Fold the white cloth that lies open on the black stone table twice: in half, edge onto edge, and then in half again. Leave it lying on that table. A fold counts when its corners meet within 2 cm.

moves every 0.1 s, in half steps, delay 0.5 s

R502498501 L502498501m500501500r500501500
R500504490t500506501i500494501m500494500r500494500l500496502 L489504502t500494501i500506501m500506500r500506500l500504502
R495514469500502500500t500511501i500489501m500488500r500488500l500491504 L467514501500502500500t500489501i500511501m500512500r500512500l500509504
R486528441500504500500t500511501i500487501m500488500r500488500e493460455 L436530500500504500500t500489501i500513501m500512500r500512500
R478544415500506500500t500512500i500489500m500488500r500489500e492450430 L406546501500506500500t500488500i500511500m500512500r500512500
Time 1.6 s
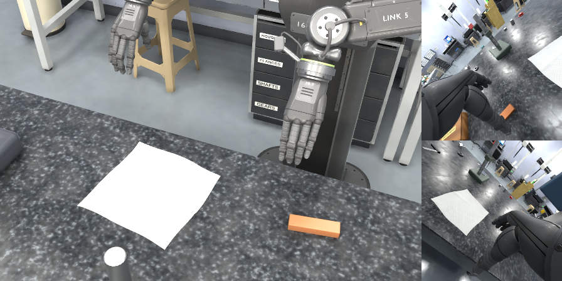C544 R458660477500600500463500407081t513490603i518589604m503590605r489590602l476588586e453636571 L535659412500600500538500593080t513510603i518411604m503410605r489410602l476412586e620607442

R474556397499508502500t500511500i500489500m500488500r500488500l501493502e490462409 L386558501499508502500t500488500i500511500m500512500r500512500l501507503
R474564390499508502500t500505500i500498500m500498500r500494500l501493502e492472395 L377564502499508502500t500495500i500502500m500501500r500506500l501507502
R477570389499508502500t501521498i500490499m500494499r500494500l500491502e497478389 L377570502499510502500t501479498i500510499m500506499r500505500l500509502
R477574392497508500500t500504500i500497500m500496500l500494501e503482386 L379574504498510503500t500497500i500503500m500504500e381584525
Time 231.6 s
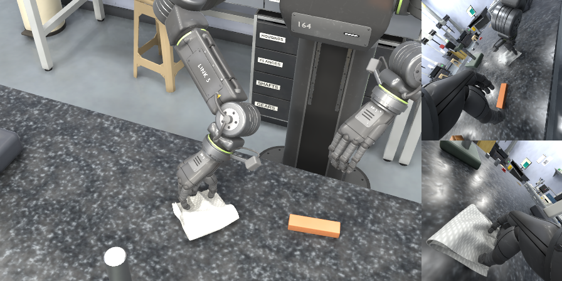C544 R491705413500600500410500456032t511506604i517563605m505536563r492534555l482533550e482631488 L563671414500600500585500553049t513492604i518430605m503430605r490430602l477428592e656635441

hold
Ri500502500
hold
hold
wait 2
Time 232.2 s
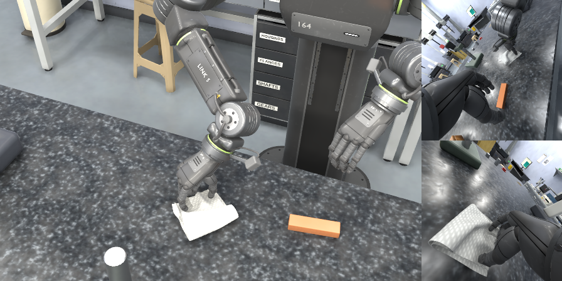C544 R491705413500600500410500455034t511506604i518568605m505536563r492534555l482533550e482631488 L563671414500600500585500553049t513492604i518430605m503430605r490430602l477428592e656635441

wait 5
R498504503500500500500
hold
hold
R499506504
hold
hold
hold
Ri499508500
hold
hold
R499506502i500506500
hold
Ri500505500
Ri500505500
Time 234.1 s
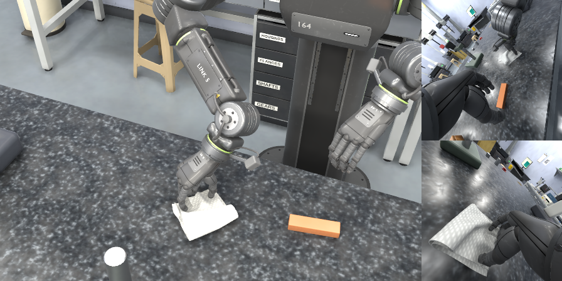C544 R491705413500600500411500455035t511506604i518569605m505536563r492534555l482533550e482631488 L563671414500600500585500553049t513492604i518430605m503430605r490430602l477428592e656635441

Ri501505500
Ri501506500
hold
Ri500506499
R498506503
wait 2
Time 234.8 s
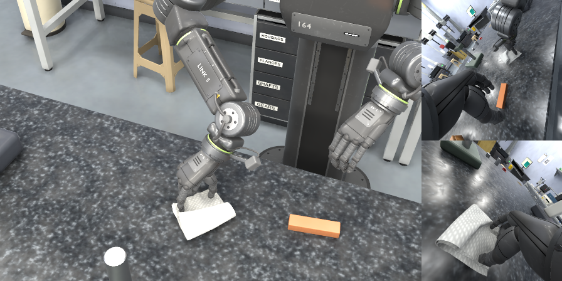C544 R491705413500600500411500455037t510506604i517576606m505536563r492534555l482533550e482632488 L563671414500600500585500553049t513492604i518430605m503430605r490430602l477428592e656635441

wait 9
R498502503
R498500503
R499494502
R500488503
R500484503500492500500
R499484504500482500500
R499484504499468502500
R499484504497458500500
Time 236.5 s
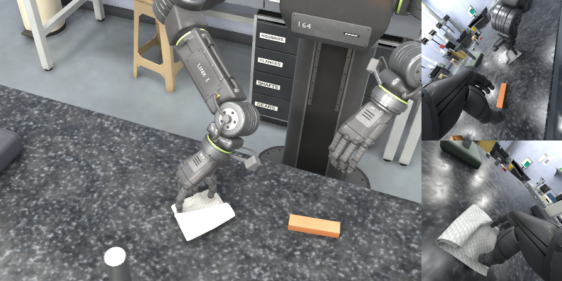C544 R491705413500600500411500455040t511506604i517580605m505536563r492534555l482533550e482631488 L563671414500600500585500553049t513492604i518430605m503430605r490430602l477428592e656635441

R498484503497452500500
R499486504497458500500e474488526
R499490504497472500500
hold
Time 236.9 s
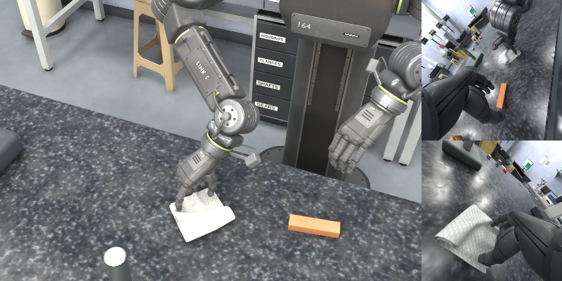C544 R491703413500600500413500451041t511506605i517582605m505536563r492534555l482533550e480630490 L563671413500600500585500553049t513492604i518430605m503430605r490430602l477428592e656635441

hold
hold
R499500502
hold
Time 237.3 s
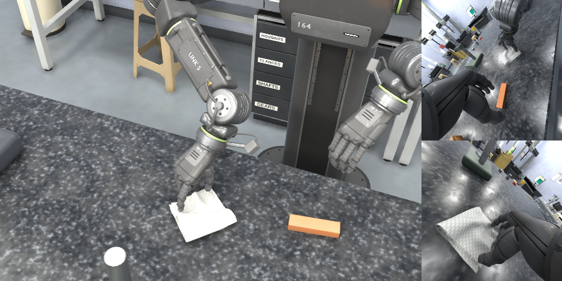C544 R490700414500600499427499432041t511506605i517582605m505536563r492534555l482533550e476628494 L563671414500600500585500553049t513492604i518430605m503430605r490430602l477428592e656635441

R500498503
R499496504500490500500
R497494508497476500500
R496492509497462500500
R493492513497456500500
R493492513497454500500
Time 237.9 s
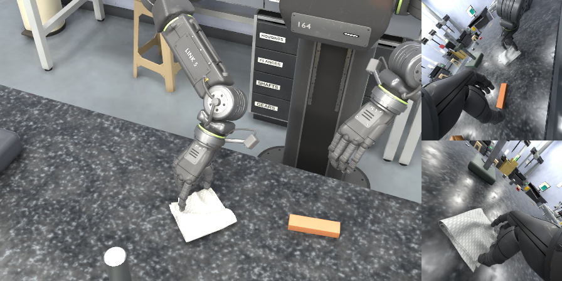C544 R490700414500600498430498429041t511506605i517582605m505536563r492534555l482533550e475628495 L563671414500600500585500553049t513492604i518430605m503430605r490430602l477428592e656635441

R493492513497452500500e473494534
R493490510496452502500
R493490510496452502500
R493490510497454500500
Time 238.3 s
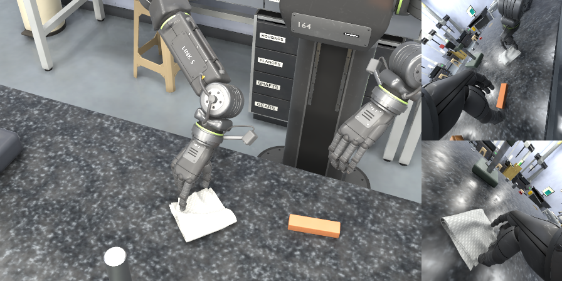C544 R490699414500600497440498420041t511506605i517582605m505536563r492534555l482533550e472627499 L563671414500600500585500553049t513492604i518430605m503430605r490430602l477428592e656635441

R495492511497454500500
R493492513497454500500
R493492513497452500500e478518526
R493490513497452500500
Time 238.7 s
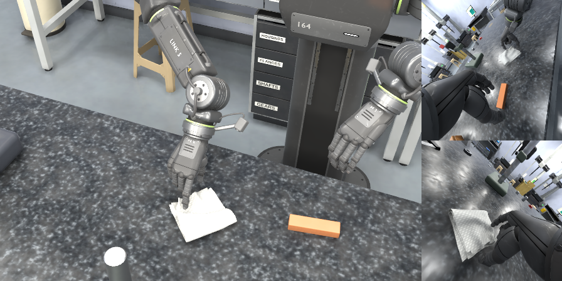C544 R489698416500600496460496409041t511506605i517582605m505536563r492534555l482533550e468627503 L563671414500600500585500553049t513492604i518430605m503430605r490430602l477428592e656635441

R492490511497452500500
R493492510497452500500
R493492510496452499500
R495492511496452499500
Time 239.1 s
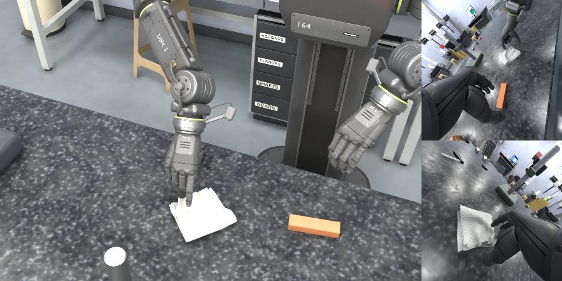C544 R488697417500600494487495401041t511506605i517582605m505536563r492534555l482533550e464627509 L563671414500600500585500553049t513492604i518430605m503430605r490430602l477428592e656635441

R495490511496454499500
R496492509497462500500
hold
hold
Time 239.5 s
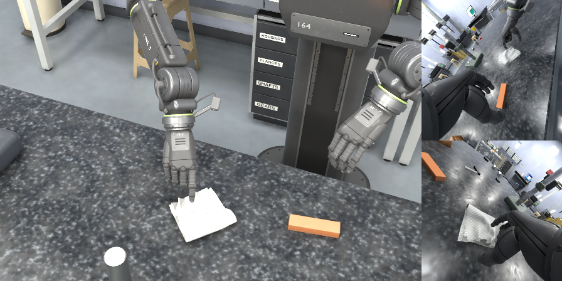C544 R487696419502600494514493401041t511506605i517582605m505536563r492534555l482533550e461630513 L563671414500600500585500553049t513492604i518430605m503430605r490430602l477428592e656635441

hold
hold
hold
Rt500503500i500494501
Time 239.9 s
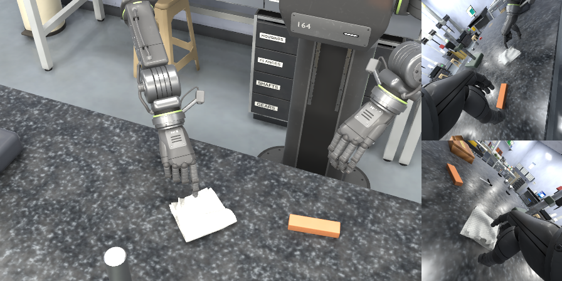C544 R486695420504600492536492407041t511506605i517582605m505536563r492534555l482533550e459635515 L563671414500600500585500553049t513492604i518430605m503430605r490430602l477428592e656635441

Ri501489501
Ri501489501
Ri500489500
Ri500489500
Ri500489499
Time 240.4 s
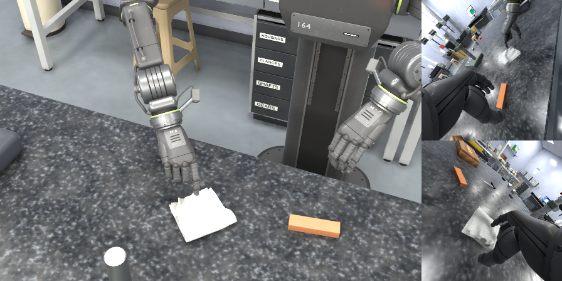C544 R486694420504600492539491408041t511506605i517582605m505536563r492534555l482533550e459635515 L563671414500600500585500553049t513492604i518430605m503430605r490430602l477428592e656635441

Ri500492499
hold
hold
hold
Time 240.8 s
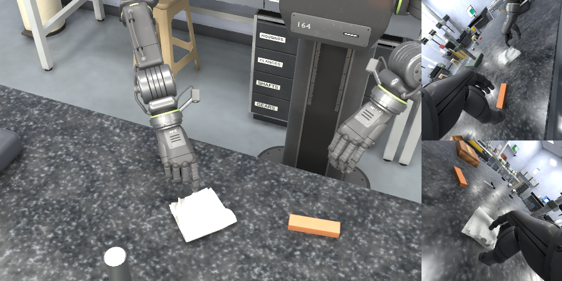C544 R486695420504600492539491408031t511509605i518568606m505536563r492534555l482533550e459635515 L563671414500600500585500553049t513492604i518430605m503430605r490430602l477428592e656635441

R502498501500508500500
R501498498500518500500
R502498497500530500500e510466490
R504498495502540501500
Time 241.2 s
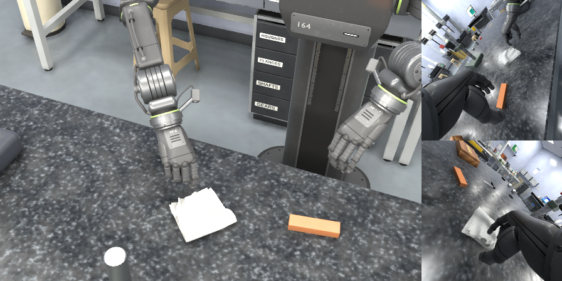C544 R486695420504600492539491408026t511509605i518558605m505536563r492534555l482533550e459635515 L563671414500600500585500553049t513492604i518430605m503430605r490430602l477428592e656635441

R504498495503546500500
R504500495503548500500e515474483
R504500495501548498500
R504502495501550498500
R504500495501550498500
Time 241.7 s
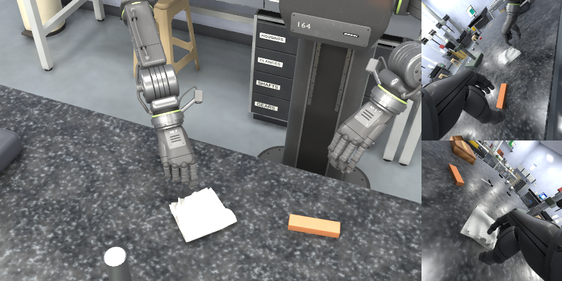C544 R486695419503600492529492405026t511509605i518558605m505536563r492534555l482533550e460631514 L563671414500600500585500553049t513492604i518430605m503430605r490430602l477428592e656635441

R504500495501550498500
R502500494501550498500
R504502495501550498500
R504502495503550500500
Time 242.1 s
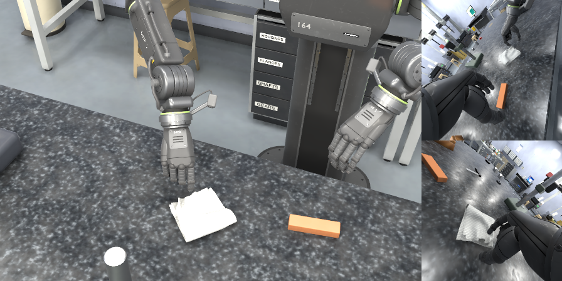C544 R486695418502600493504493400026t511509605i518558605m505536563r492534555l482533550e462627512 L563671414500600500585500553049t513492604i518430605m503430605r490430602l477428592e656635441

R504502495503550500500
R504504495502550501500
R502504497502550501500
R502504497503550500500
